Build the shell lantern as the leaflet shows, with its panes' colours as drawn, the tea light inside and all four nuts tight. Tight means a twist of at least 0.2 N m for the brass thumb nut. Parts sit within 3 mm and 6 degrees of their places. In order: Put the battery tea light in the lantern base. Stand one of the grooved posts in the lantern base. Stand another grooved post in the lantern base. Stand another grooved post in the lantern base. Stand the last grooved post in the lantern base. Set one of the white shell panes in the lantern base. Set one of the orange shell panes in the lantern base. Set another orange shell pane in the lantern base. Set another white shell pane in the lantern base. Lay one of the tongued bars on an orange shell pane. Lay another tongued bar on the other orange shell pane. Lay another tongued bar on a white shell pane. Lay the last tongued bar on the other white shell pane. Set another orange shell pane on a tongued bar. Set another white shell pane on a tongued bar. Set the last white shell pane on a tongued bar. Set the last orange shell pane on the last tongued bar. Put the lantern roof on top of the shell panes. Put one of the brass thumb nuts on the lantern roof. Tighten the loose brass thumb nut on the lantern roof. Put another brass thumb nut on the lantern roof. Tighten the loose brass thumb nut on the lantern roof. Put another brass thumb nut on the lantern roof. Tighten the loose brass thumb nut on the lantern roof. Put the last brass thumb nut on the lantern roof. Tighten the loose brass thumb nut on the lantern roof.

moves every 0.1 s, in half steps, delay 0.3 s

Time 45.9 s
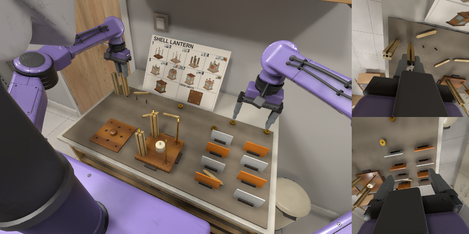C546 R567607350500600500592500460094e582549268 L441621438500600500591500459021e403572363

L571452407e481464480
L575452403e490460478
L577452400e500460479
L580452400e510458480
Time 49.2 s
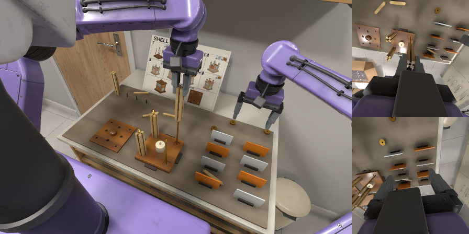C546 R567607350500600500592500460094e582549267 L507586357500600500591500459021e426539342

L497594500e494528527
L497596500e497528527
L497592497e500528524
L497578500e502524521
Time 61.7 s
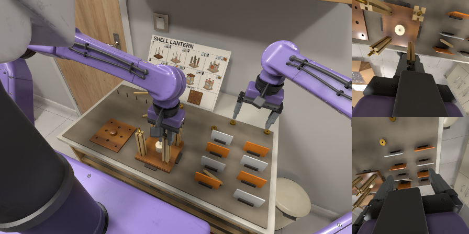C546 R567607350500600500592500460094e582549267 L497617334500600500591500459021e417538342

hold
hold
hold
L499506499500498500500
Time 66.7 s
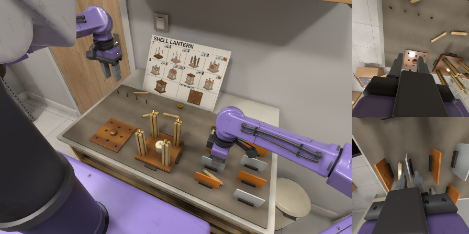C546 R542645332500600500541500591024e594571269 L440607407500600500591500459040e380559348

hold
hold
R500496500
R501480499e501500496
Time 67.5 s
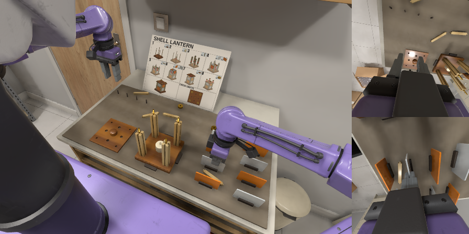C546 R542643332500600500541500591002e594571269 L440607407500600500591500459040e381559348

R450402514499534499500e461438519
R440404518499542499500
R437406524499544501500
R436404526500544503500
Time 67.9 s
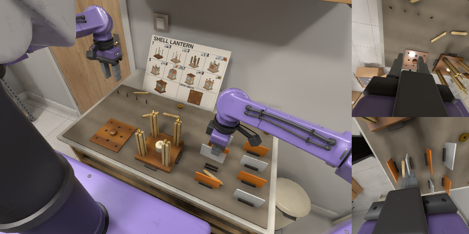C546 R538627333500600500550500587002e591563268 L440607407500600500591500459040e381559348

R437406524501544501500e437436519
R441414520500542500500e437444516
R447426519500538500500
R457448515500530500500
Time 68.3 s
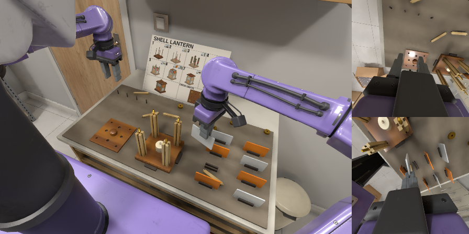C546 R526609338500600500572501569002e581550272 L440607407500600500591500459040e381559348

R462470515500526500500
R460488515501530501500
R451496518501536501500
R443500521500542500500
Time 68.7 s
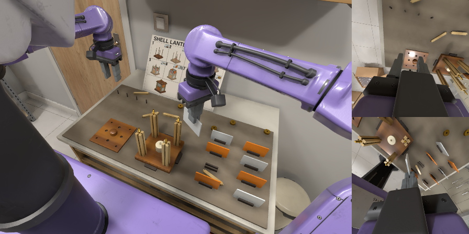C546 R517597341500600500586500551002e570541275 L440607407500600500591500459040e381559348

R437500521500544500500e442482525
R436500523500544500500
R437502521501544501500
R439502520501544501500
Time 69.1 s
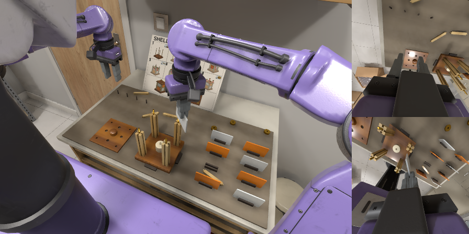C546 R508596344500600500596500529002e560536278 L440607407500600500591500459040e381559348

R439500520501544501500
R436500520501544501500
R437500521500544500500e437500519
R439500520500542500500
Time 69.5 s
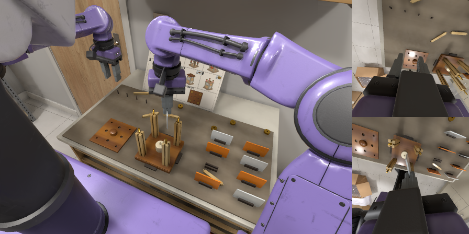C546 R496596348500600500600500501002e549534282 L440607407500600500591500459040e381559348

R441502520500540500500
R453514516501534501500
R467530513501526501500
R482542505
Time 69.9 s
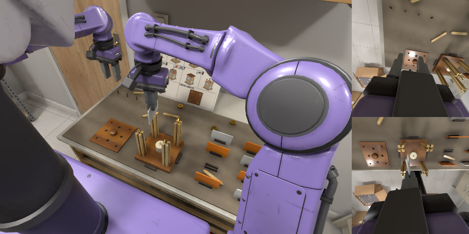C546 R484596352500600499596500473002e536533285 L440607407500600500591500459040e381559348

R494548500500506500500
R499542499
R500530500
R500516500
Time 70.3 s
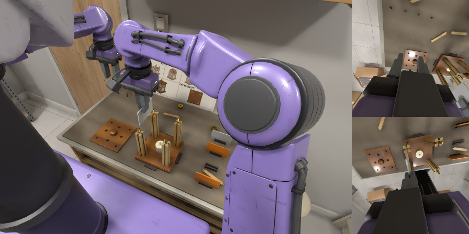C546 R478602354500600500591500459002e529534288 L440607407500600500591500459040e381559348

hold
hold
hold
hold
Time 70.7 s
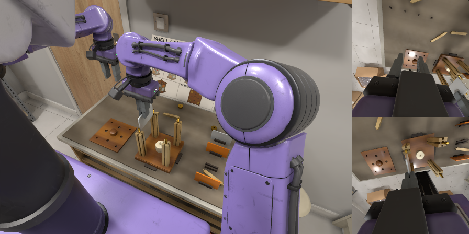C546 R478607354500600500591500459002e528535289 L440607407500600500591500459040e380559348

R501510501
R502518504
R502518504
R500508500
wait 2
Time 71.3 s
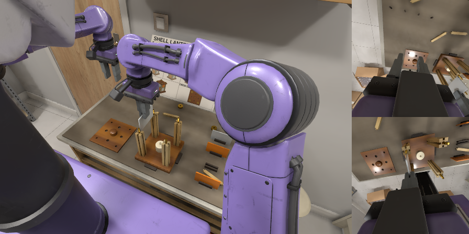C546 R479609355500600500591500459002e528536289 L440607407500600500591500459040e380559348

hold
hold
hold
R500518500e505506507
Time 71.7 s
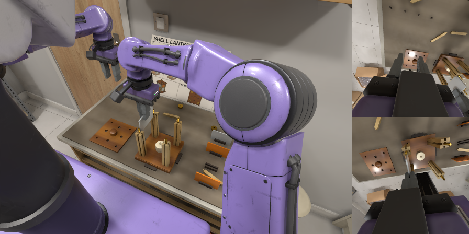C546 R479610355500600500591500459002e528536290 L440607407500600500591500459040e380559348

R500540500e505510513
R499564501e501516520
R500578503e497518521
R500588503e494522524
R499588501e491522524
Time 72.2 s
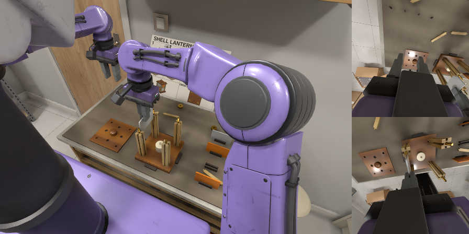C546 R478613355500600500591500459002e528537291 L440607407500600500591500459040e380559348

R499582501e490524523
R500574500e491522522
R500556500e499520518
R501538499e505514515
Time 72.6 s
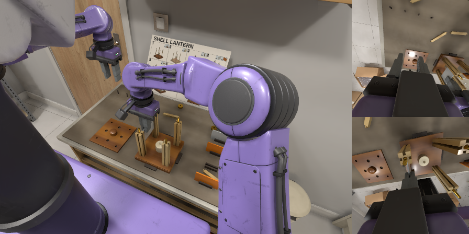C546 R478628355500600499591500459002e527541295 L440607407500600500591500459040e380559348

Re506510508
R501506499
hold
hold
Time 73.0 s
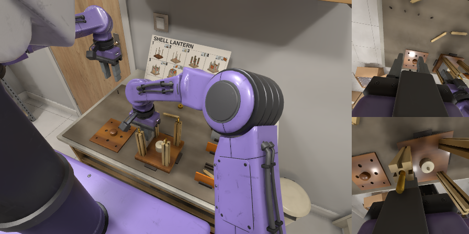C546 R478639355500600500591500459002e527544299 L440607407500600500591500459040e380559348

hold
R500500500500500500522
hold
hold
hold
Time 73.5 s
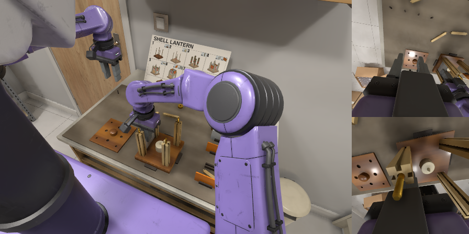C546 R478640355500600500591500459002e527545299 L440607407500600500591500459040e381559348

R500490500
R500472500
R501444499
R501412496
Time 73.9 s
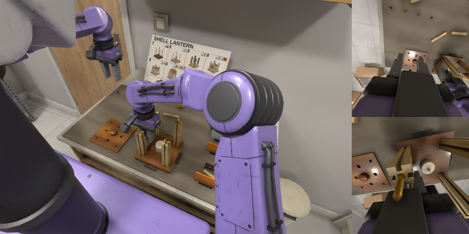C546 R478640355500600500591500459024e527545299 L440607407500600500591500459040e381559348

R501388496e515466465
R500378497e514468467
R503388497500498500500e513474471
R507410495500494500500e512480475
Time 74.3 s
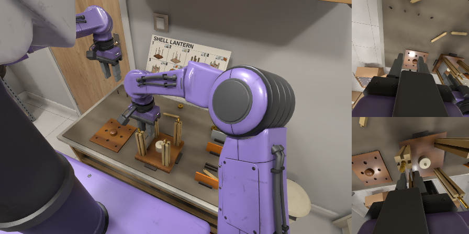C546 R479629355500600500591500459024e528542296 L440607407500600500591500459040e381559348

R521438486499484499500e523484478
R537466474499470499500e544488478
R560484458500452500500
R582494442500436500500
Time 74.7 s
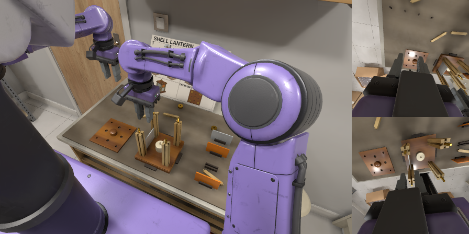C546 R479609354499600501592501461024e531536290 L440607407500600500591500459040e381559348

R597498432500424500500
R603502429499418499500e627516453
R604510430499418499500e627532453
R602522433499420499500e622544452
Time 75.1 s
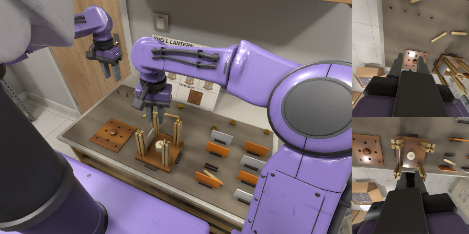C546 R491606346499600501600501492024e543534285 L440607407500600500591500459040e380559348

R596542436499424499500e611554452
R588562439499430499500e599562460
R581578444497436497500e589570465
R575588447497438497500
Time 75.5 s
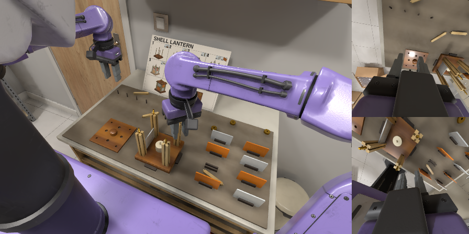C546 R510608333499600501590500543024e566538275 L440607407500600500591500459040e380559348

R571590451499442499500
R569586454499444499500
R558574460499454499500
R541556470499468499500
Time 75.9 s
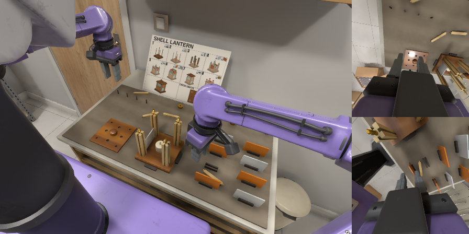C546 R525623323500600500566500576024e583551268 L440607407500600500591500459040e380559348

R522536482500482500500
R507518493
hold
hold
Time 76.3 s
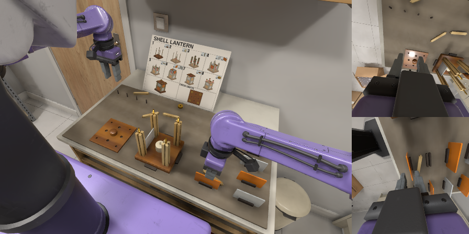C546 R534635317499600499543501590024e593563260 L440607407500600500591500459040e380559348

hold
hold
R500518500e503512508
R501536501e505518513
R500546500e503518514
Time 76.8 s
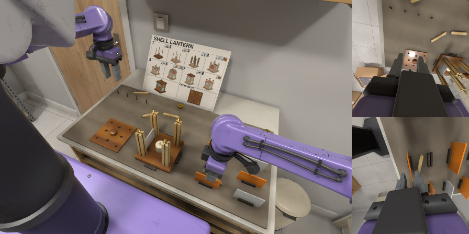C546 R535637316499600500541501591024e594565259 L440607407500600500591500459040e380559348

R501540499e501514511
R500526500501500499500e502512510
hold
hold
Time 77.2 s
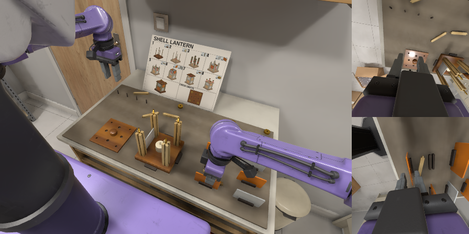C546 R535643316500600499542501591024e595567261 L440607407500600500591500459040e380559348

R500500500500500500476
hold
hold
hold
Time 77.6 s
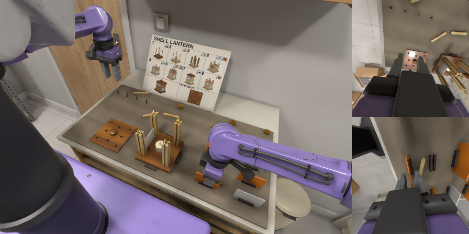C546 R535645316500600500541500591024e595569262 L440607407500600500591500459040e380559348

R500496497
R499480499
R499460501
R495428506
R488404513
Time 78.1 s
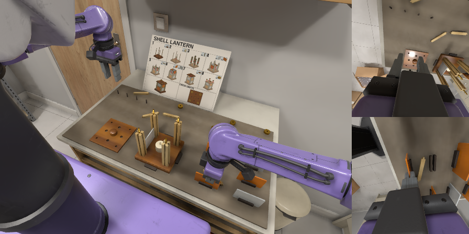C546 R535645316500600500541500591002e595569262 L440607407500600500591500459040e380559348

R473394530e470448516
R460396547e459444536
R453402560e450444549
R449404565e443444551
